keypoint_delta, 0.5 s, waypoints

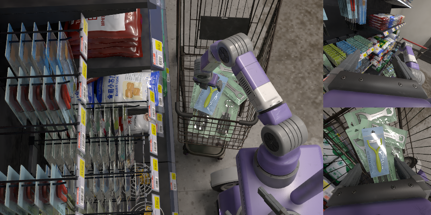R 212 1745 858, 22 96 14, 91 -15 -39, 94. L 206 1063 196, -55 26 79, 82 3 57, 94. Camera 2379, 0 92 39, 100 0 0

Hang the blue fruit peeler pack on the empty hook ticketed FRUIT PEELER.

R524606518499500501499501500 L500500500
